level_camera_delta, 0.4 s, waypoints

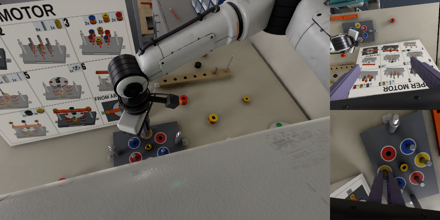R -66 464 191, 0 100 1, -29 1 -96, 11. L -262 32 206, 0 100 0, -97 0 -24, 128. Base. Head -14 60. Camera 511, 0 87 50, 100 0 0

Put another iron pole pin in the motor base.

R494503498499500501490 L500500500 B500500500
